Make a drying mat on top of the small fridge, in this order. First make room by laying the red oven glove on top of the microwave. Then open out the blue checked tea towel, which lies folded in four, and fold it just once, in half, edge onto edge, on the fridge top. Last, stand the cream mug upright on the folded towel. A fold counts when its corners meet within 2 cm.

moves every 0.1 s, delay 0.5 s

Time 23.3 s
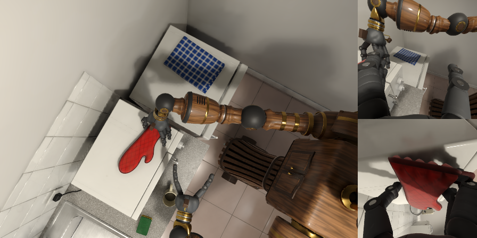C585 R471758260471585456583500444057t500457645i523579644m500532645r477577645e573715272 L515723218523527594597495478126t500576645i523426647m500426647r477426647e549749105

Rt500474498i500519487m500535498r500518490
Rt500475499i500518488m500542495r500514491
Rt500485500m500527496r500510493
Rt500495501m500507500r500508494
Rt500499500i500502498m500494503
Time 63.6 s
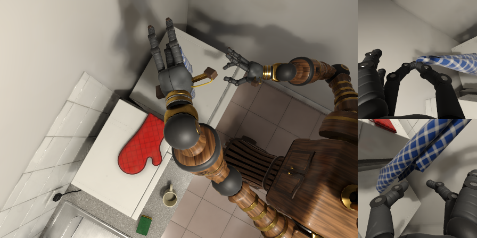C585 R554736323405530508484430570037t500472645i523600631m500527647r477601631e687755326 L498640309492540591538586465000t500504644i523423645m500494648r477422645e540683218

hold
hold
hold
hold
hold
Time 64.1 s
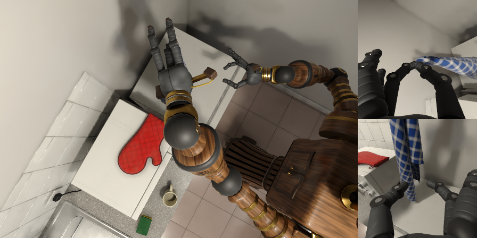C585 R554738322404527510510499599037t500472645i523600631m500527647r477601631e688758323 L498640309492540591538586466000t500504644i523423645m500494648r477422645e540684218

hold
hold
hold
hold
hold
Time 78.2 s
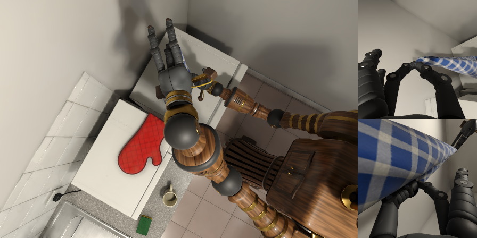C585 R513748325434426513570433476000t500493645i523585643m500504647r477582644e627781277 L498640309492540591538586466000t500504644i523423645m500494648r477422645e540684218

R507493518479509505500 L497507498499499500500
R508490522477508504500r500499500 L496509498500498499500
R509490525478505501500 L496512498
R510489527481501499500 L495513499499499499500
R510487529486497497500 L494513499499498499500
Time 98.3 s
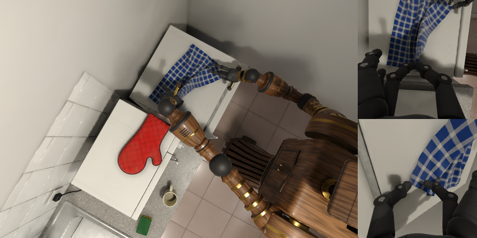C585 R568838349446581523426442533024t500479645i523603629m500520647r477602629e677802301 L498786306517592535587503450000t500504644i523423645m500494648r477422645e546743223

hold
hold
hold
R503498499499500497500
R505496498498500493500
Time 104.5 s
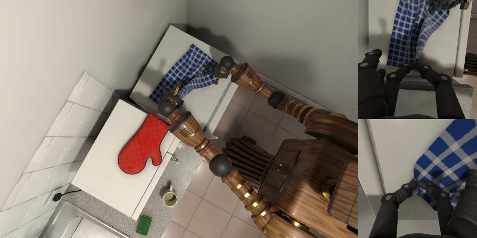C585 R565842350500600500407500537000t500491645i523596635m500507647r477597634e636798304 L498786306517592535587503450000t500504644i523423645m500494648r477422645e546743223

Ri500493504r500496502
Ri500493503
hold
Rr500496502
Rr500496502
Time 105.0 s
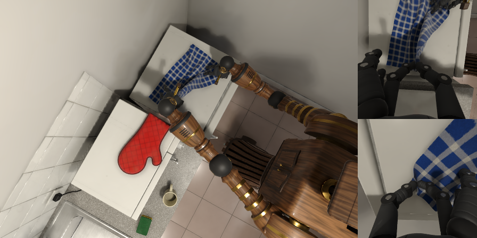C585 R565842350500600500407500537000t500491645i523586641m500507647r477589640e636798304 L498786306517592535587503450000t500504644i523423645m500494648r477422645e546743223

Rr500496502
R501496500501500502500r500496502 L500494500
R501487500502499504500 L501486500500500499500
R501476501502498507500r500497501 L502477499500501499500
R501469501503498509500 L502471497499501499500
R501466501504498509500 L503470497500500499500
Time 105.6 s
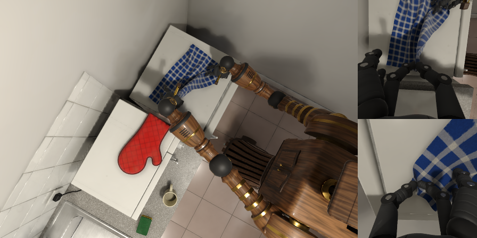C585 R565842350500600500407500537000t500491645i523578645m500507647r477582643e636798304 L498786306517592535587503450000t500504644i523423645m500494648r477422645e546743223

R501464501503497509500r500499500 L503470497501500499500
R502459503503497510500 L503469495503500499500
R502451505504498511500 L503465492507499500500
R502449504503498511500 L504467489510497500500
R502451504503497510500 L505469487513496501500
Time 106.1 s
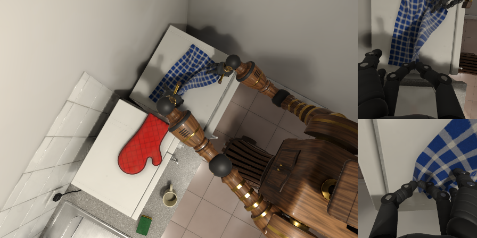C585 R565831351488599504407488534000t500491645i523578645m500507647r477578645e642798306 L499776305518592534587501450000t500504644i523423645m500494648r477422645e545739223

R502451505503497510500 L505471485516495501500
R502449506502498511500 L504471484518495502500
R503447506502498511500 L504470483517495503500
R503447506502497510500 L506469483516495502500
R503447506502497510500 L507468484513495502500
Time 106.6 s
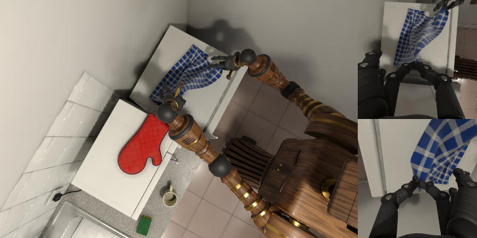C585 R566806353469594510410467528000t500491645i523578645m500507647r477577645e652793316 L500758302517587546588508453000t500504644i523423645m500494648r477422645e546744222

R502446505502497510500 L506468485510496503500
R502446505502497510500 L505468486508497503500
R502447505502497510500 L505468486506498503500
R502447505502497510500 L506468485505498504500
R502446506502497510500 L507468484505498504500
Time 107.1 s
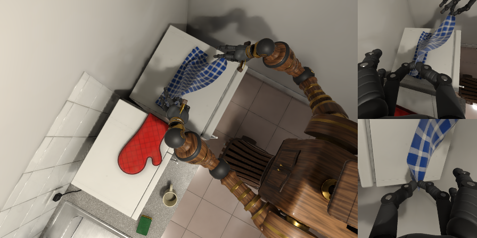C585 R567777356450586513417449522000t500491645i523578645m500507647r477577645e662779331 L503741293508569572592524468000t500504644i523423645m500494648r477422645e548761217

R502446505502497510500 L507468484505499504500
R502447504502497510500 L506468485505499504500
R501447504501497510500 L507467486505499504500
R501447504501496510500 L508466486505500505500
R501449504502496510500 L508468487505500504500
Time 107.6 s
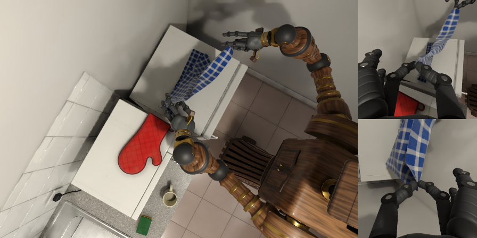C585 R567747359434574513427433515000t500491645i523578645m500507647r477577645e670760341 L506723285499559581591534477000t500504644i523423645m500494648r477422645e547761215

R501452503501497510500 L508470488505500504500
R501456502501498509500 L508471489506500504500
R501458501501498509500 L508472490506500503500
R501459501501497509500 L508472490506500503500
R501459501501497509500 L508471491506500504500
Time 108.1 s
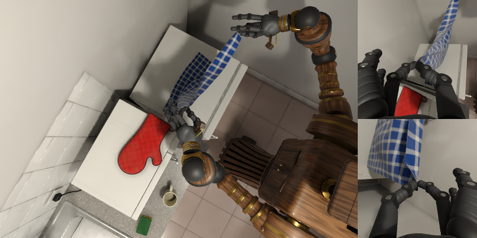C585 R568714362420559510442419507000t500491645i523578645m500507647r477577645e668747347 L510703276493549587588544482000t500504644i523423645m500494648r477422645e541755213

R501463501501498509500 L508475492505500504500
R501471501500499507500 L506480494504500503500
R500481500500499504500 L504487496503500501500
R500491500 L502494498
R500498500500500501500
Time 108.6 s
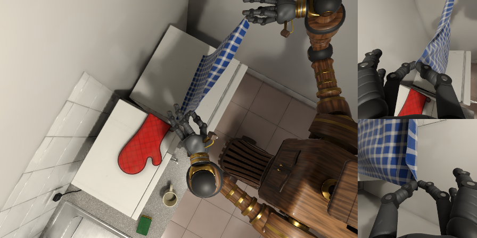C585 R568693363411546506454411504000t500491645i523578645m500507647r477577645e661742348 L514688271490540591585551487000t500504644i523423645m500494648r477422645e538750212

hold
hold
hold
L500499499501500501500
hold
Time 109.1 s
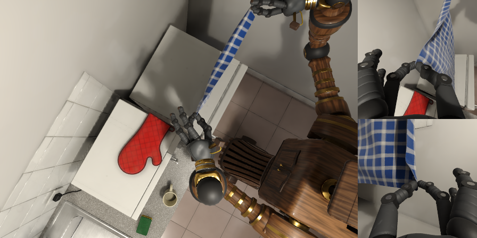C585 R568681363408538505462407503000t500491645i523578645m500507647r477577645e654738349 L516681269488535593583554490000t500504644i523423645m500494648r477422645e535745211

L500500500500500500500
L501500500
hold
hold
hold
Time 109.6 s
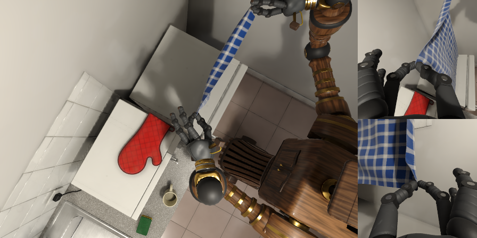C585 R568681363407538505463407503000t500491645i523578645m500507647r477577645e655738349 L516681269488534593583555491000t500504644i523423645m500494648r477422645e535746211

hold
hold
hold
hold
hold
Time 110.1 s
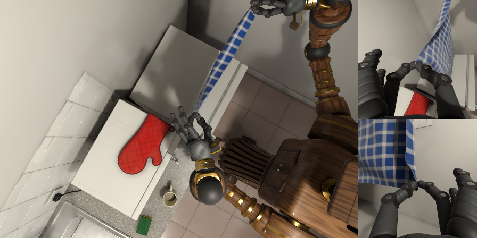C585 R568681363407538505463407503000t500491645i523578645m500507647r477577645e655738349 L516681269488534593583555490000t500504644i523423645m500494648r477422645e536746211

hold
hold
hold
hold
hold
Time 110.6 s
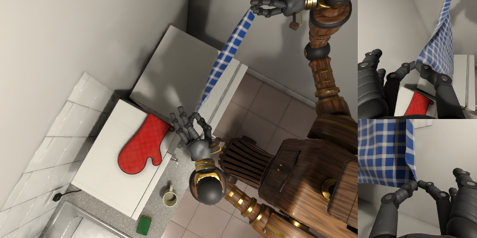C585 R568681363407538505463407503000t500491645i523578645m500507647r477577645e655738349 L516681269488534593583555490000t500504644i523423645m500494648r477422645e536746211

hold
hold
hold
hold
hold
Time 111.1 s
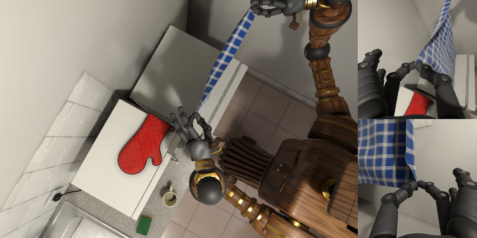C585 R568681363407538505463407503000t500491645i523578645m500507647r477577645e655738349 L516681269488534593583555490000t500504644i523423645m500494648r477422645e536746211

hold
hold
hold
hold
hold
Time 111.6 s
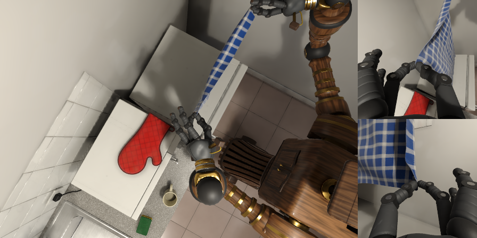C585 R568681363407538505463407503000t500491645i523578645m500507647r477577645e655738349 L516681269488534593583555490000t500504644i523423645m500494648r477422645e536746211

hold
hold
hold
hold
hold
hold
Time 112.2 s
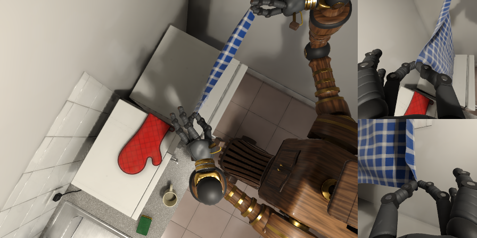C585 R568681363407538505463407503000t500491645i523578645m500507647r477577645e655738349 L516681269488534593583555490000t500504644i523423645m500494648r477422645e536746211

hold
hold
R503501498500501499500 L503499497
R505502495500502497500 L505499495501500500500
R508502493500503496500 L508499493
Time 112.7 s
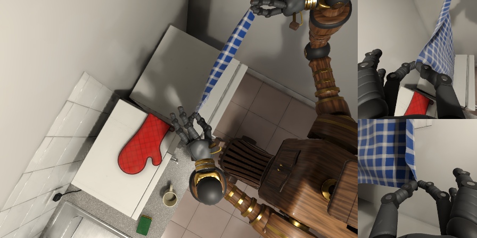C585 R568681363407538505463407503000t500491645i523578645m500507647r477577645e655738349 L516681269488534593583555490000t500504644i523423645m500494648r477422645e536746211

R509503491500504496500 L509499491501501500500
R510504490500504495500 L510499491502501501500
R510504490500504495500 L511499491
R510503491500504495500 L510499491501501500500
R510503492500504495500 L509499492502501500500
R507503493500503496500 L507499493
R504503495500502497500 L505499495
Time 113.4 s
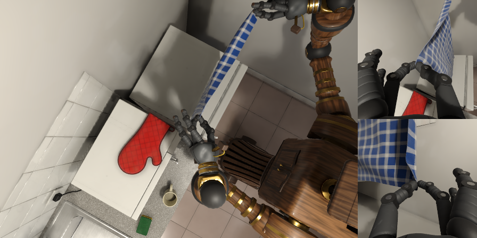C585 R572683360410543510457410505000t500491645i523578645m500507647r477577645e656737349 L519681266489533594583555491000t500504644i523423645m500494648r477422645e535747210

R499506499500501499500 L499503500499500500500
R493510504500500501500 L492509504497499500500
R486513508500499502500 L486513508497499500500
R481515511500498503500 L482515511498499500500
R476516514500498503500 L476516513
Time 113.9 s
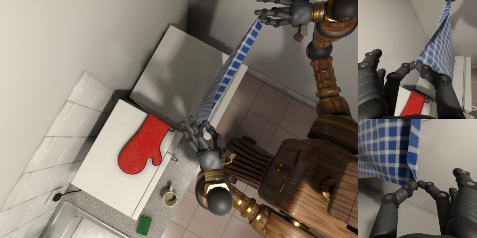C585 R576685356415551516450414508000t500491645i523578645m500507647r477577645e656736349 L524680262489530595583556492000t500504644i523423645m500494648r477422645e535748209

R473516516500499503500 L472516515499500500500
R469517517 L468517517496498502500
R467518518500501500500 L467519519492495505500
R468519519499501497500 L469519520486493508500
R469520519499501496500 L471519520480491509500
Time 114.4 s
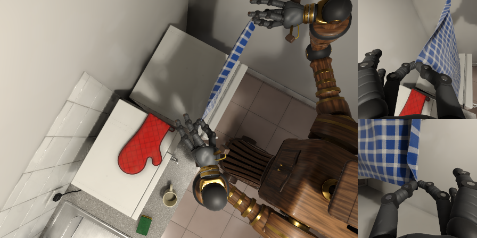C585 R571691359414549515452413508000t500491645i523578645m500507647r477577645e657740348 L519686265488534593583555491000t500504644i523423645m500494648r477422645e536751209

R468522519500502496500 L470520520478492508500
R466524519500502495500 L468523521479493506500
R464526519500502496500 L465526522480494504500
R463528520500502496500 L464528522481495502500
R465531521500503497500 L465530521485496503500
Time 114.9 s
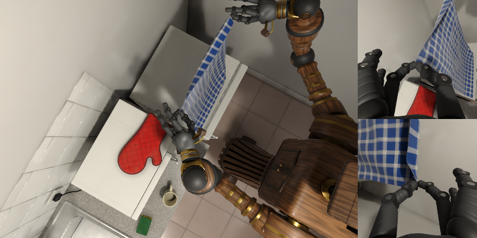C585 R554701369414548514452413509000t500491645i523578645m500507647r477577645e642748344 L501696275480544587580559488000t500504644i523423645m500494648r477422645e538751212

R467532520500503497500 L468532521488496504500
R470535519500503498500 L470534520490496506500
R471536517500504499500 L472536518493496507500
R473538516500505499500 L474538516495496507500
R474539515500504499500 L476540515496497507500
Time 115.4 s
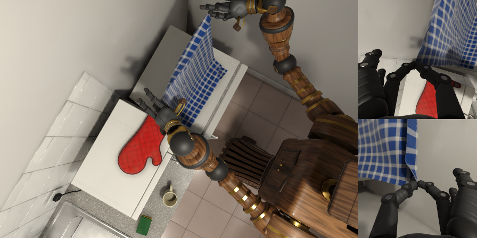C585 R534716380418556515445417511000t500491645i523578645m500507647r477577645e623750337 L482711287466572561576559473000t500504644i523423645m500494648r477422645e541738220

R478541513500504499500 L479541514498498505500
R482541511500504499500 L483541512499499502500
R486540509500504499500 L487539509
R489537508500504499500 L490536508
R492531505500503500500 L493530506
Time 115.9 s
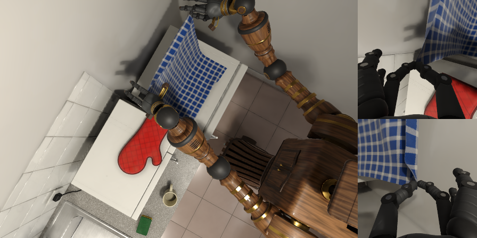C585 R516739391422560520442420515000t500491645i523578645m500507647r477577645e611751329 L464734298454577544572561467000t500504644i523423645m500494648r477422645e543735222

R495522502500502500500 L496521503
R499511501 L499511501
R501502500
hold
hold
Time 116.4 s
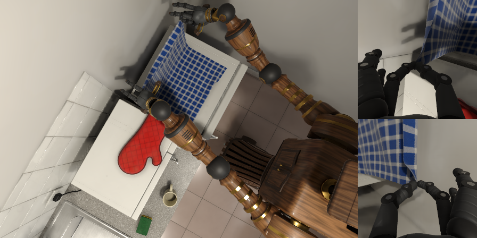C585 R507760397425562524441421519000t500491645i523578645m500507647r477577645e608753326 L456754304452577542570563466000t500504644i523423645m500494648r477422645e542735221

hold
hold
hold
hold
hold
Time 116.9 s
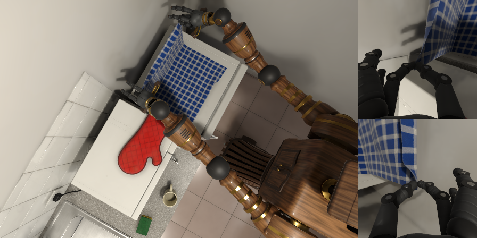C585 R506766398426562525442421520000t500491645i523578645m500507647r477577645e608755325 L455760305452577542570563467000t500504644i523423645m500494648r477422645e542736221

hold
hold
hold
hold
hold
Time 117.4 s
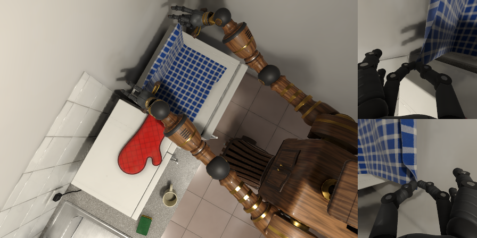C585 R506766398426562525442421520000t500491645i523578645m500507647r477577645e608755325 L455760305452577542570563467000t500504644i523423645m500494648r477422645e542736221

hold
hold
hold
hold
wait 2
R503485498500499500500 L503485497
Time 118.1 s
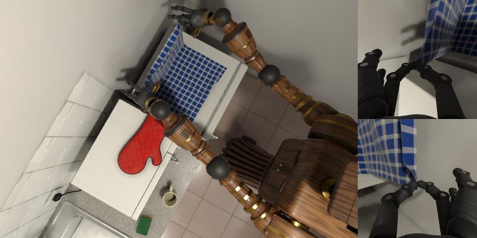C585 R506766398426562525442421520000t500491645i523578645m500507647r477577645e608755325 L455760305452577542570563467000t500504644i523423645m500494648r477422645e542736221

R507468496500498501500 L506469495
R513454493501497502500 L511456492
R519448489501496501500 L516449488
R523446486500496501500 L521447486501500499500
R527449485500496502500 L525449484503501496500
R530453482500496502500 L528453481505503494500
R533455480500496502500 L531455479506504493500
R535457478500496502500 L534458478508504493500
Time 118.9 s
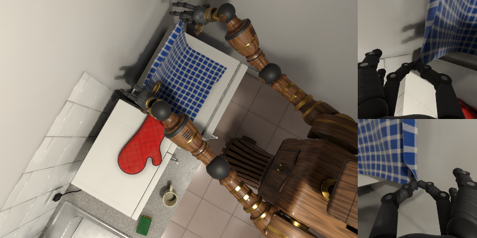C585 R509751395424560523442420518000t500491645i523578645m500507647r477577645e610752328 L458746302452577542570563467000t500504644i523423645m500494648r477422645e543735222

R536458478500496502500 L535459477510504495500
R538460478500497503500 L537461476513505497500
R540462477500498504500 L539463476516505499500
R541464476500498504500 L540466475518505499500
R540466477500498503500 L540468475519506498500
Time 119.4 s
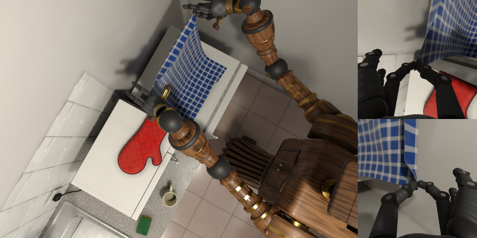C585 R524727387421558519444419514000t500491645i523578645m500507647r477577645e616751333 L472722293459577549574560469000t500504644i523423645m500494648r477422645e542735221

R538469478500498503500 L537470477519507495500
R536471479501499502500 L534473478518507491500
R535474480501499501500 L534476479517507488500
R535476480500499501500 L534477480516508488500
R533481482 L532482482512507492500
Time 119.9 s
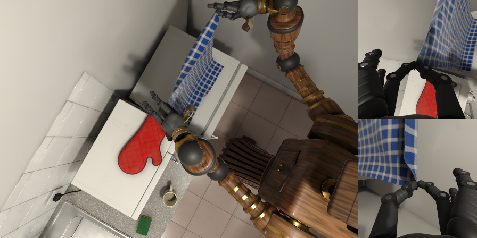C585 R545705374417553516448415510000t500491645i523578645m500507647r477577645e629748340 L492700280467562572574564479000t500504644i523423645m500494648r477422645e541742219

R529486485 L529487484508504497500
R526490487500501499500 L526490486506503499500
R524492488500501498500 L523492488504503499500
R519494489499501497500 L518495490503502500500
R513496492 L513496492
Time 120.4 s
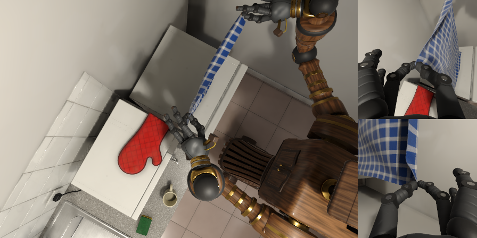C585 R565690362415550515451413508000t500491645i523578645m500507647r477577645e645741347 L512685269485538591582557490000t500504644i523423645m500494648r477422645e536747210

R506498496500500499500 L507498496
hold
L500500500
hold
hold
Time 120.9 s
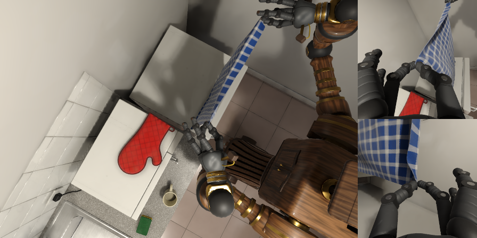C585 R579684355416552516449414509000t500491645i523578645m500507647r477577645e655735349 L526680261490528595583556492000t500504644i523423645m500494648r477422645e535749208

hold
hold
hold
hold
hold
